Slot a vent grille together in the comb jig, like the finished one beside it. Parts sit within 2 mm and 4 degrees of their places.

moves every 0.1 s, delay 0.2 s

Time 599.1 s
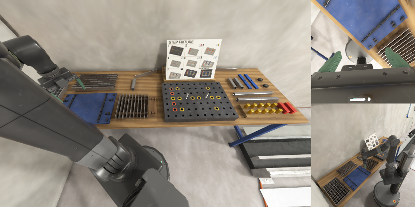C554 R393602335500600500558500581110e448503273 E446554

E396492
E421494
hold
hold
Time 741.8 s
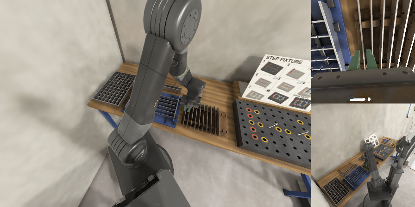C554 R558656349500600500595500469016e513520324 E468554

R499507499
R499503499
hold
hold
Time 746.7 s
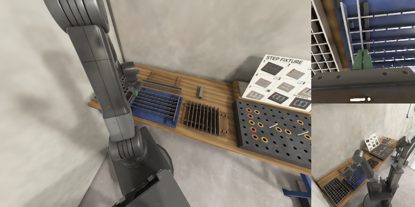C554 R465651379500600500595500469002e461515328 E468554

R500501499
hold
hold
R500501499
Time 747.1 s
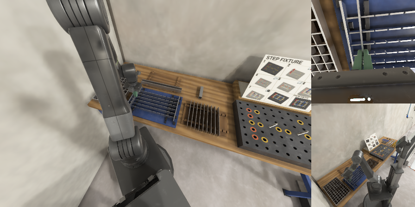C554 R465653379500600500595500469002e461515330 E468554

R500503499
R500505499
R500506499
R500506499
R500506499
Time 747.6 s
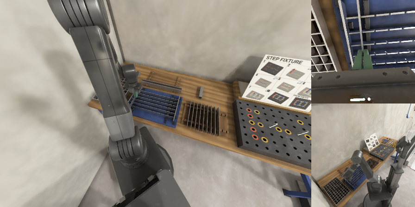C554 R465654379500600500595500469002e461516331 E468554

R500505499
R500505499
R500505499
R500505499
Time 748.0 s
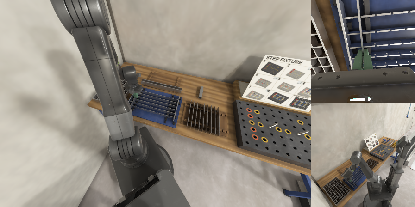C554 R465657379500600500595500469002e460518333 E468554

R500504499
R500503499
R500502499
hold
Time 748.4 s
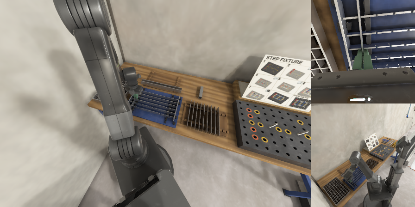C554 R465659379500600500595500469002e460519336 E468554

hold
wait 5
R500498499
hold
R500498499
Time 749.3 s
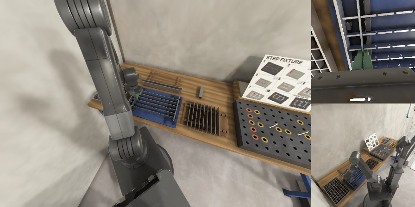C554 R465660379500600500595500469002e459519336 E468554

R500498499
R500498499
hold
hold
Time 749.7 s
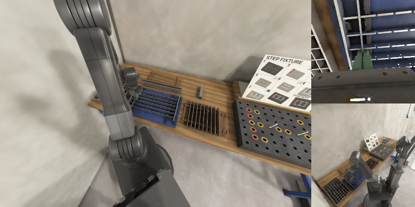C554 R465659379500600500595500469002e460519336 E468554

R500500499
R500501499
R500502499
R500502499
hold
R500501499
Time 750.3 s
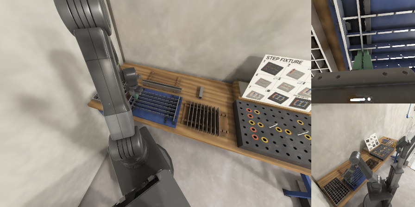C554 R465660379500600500595500469002e459519336 E468554

hold
hold
hold
R499500499
R500499499
R500498499
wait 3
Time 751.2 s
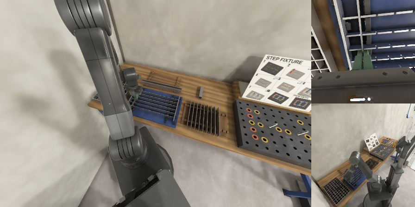C554 R465660379500600500595500469002e459519336 E468554

hold
R500500499
R500501499
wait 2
R500500499500499499515
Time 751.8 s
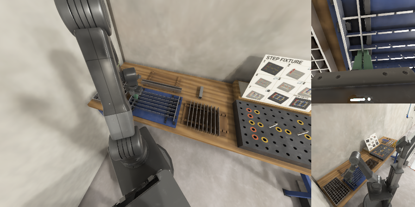C554 R465660379500600500595500469002e459519336 E468554

R500500499500499499513
R500500499500500500500
hold
hold
hold
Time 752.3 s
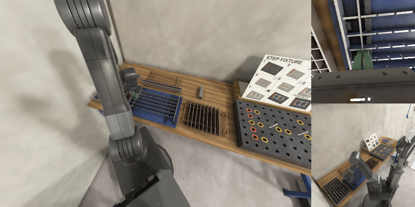C554 R465660379500600500595499469014e459519336 E468554

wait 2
R500496499
R500492499
R500485499
R501480499
R507479497
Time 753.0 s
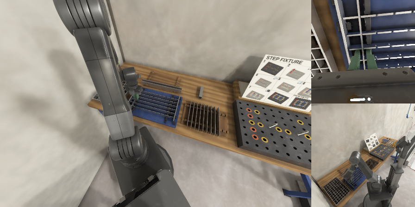C554 R465659379500600500595500469015e459519335 E468554

R515483494
R526491490
R535497487
R542500485
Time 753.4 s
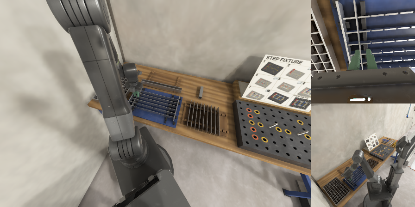C554 R468651378500600500595500469015e463514328 E468554

R544500485
R545500484
R545500484
R545500484
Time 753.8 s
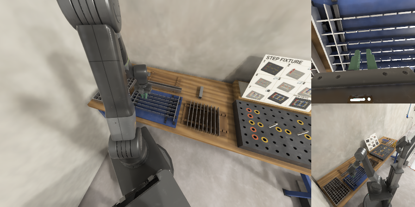C554 R485650372500600500595500469015e471513326 E468554

R545501484
R545501485
R545500485
R545499485
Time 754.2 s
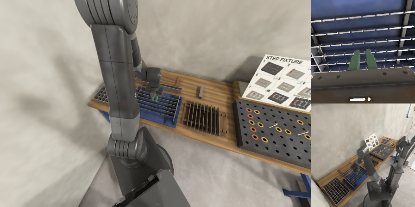C554 R504651366500600500595500469015e481512325 E468554

R545499484
R545500484
R545501484
R545500485
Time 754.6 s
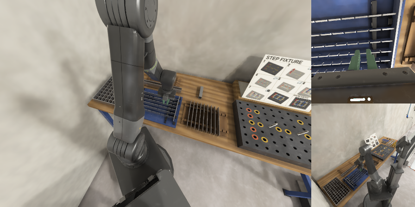C554 R524650360500600500595500469015e491513323 E468554

R544500485
R544500485
R543500485
R539500486
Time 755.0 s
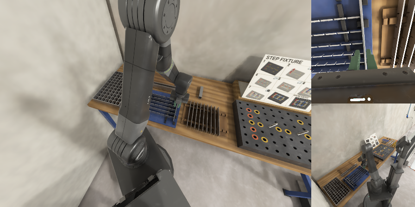C554 R543651353500600500595500469015e502515322 E468554

R532501489
R523504492
R514508495
R507512498
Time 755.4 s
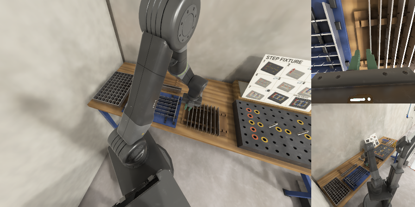C554 R560651348500600500595500470015e511518321 E468554

R502515499
R500514500
R499512500
R499509500
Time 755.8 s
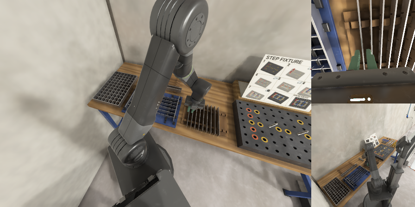C554 R564656347500600500595500469015e516521323 E468554

R499506500
R499503500
R499501500
hold
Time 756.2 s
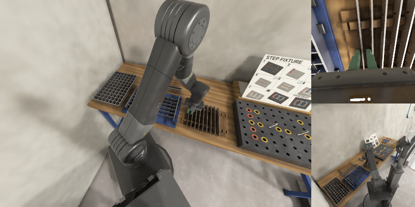C554 R564660347500600500595500469015e519523325 E468554

hold
hold
hold
R499499500
hold
hold
R499500500500500500494
hold
hold
R499499500
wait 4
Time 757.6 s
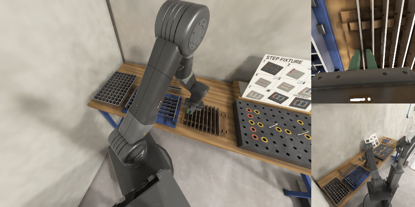C554 R564661347500600500595500469015e519524326 E468554

hold
hold
R499500500500500500492
hold
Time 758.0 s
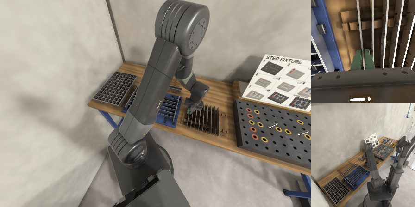C554 R564661347500600500595500469009e519524326 E468554

hold
hold
R499496499
R499491499
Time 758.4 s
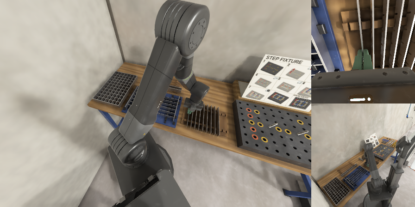C554 R564661347500600500595500469002e519524326 E468554

R499484500
R498480500
R496478501
R492479502
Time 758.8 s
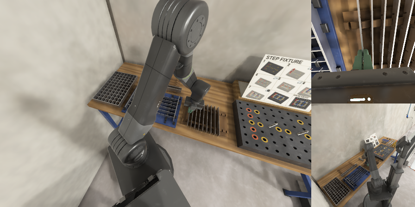C554 R564656347500600500595500469002e517522324 E468554

R483485505
R472493509
R462498512
R456499514
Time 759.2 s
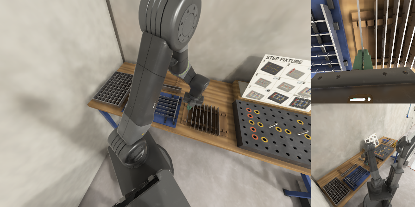C554 R558649349500600500595500469002e510517320 E468554

R453499515
R453499516
R453499515
R453499514
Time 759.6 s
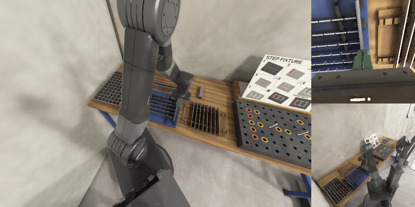C554 R540649355501600500595499469002e500514321 E468554

R453499515
R453500516
R453499515
R453498515
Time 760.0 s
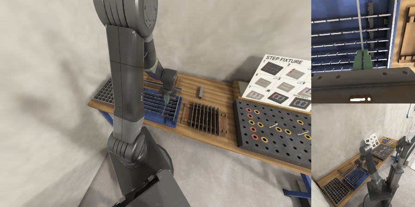C554 R520649361501600500595499469002e490512322 E468554

R453498515
R453500514
R453500514
R453499515
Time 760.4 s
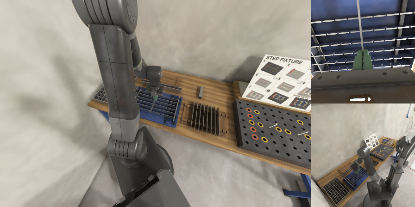C554 R501648368501600500595499469002e480511323 E468554

R456499514
R461500512
R469501510
R476501507
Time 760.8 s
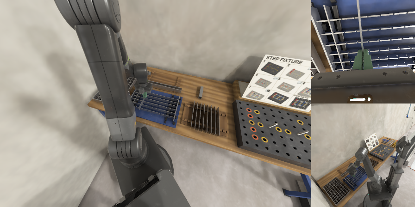C554 R482648373501600500595499469002e471512324 E468554

R485504504
R493507502
R498508501
R499506500
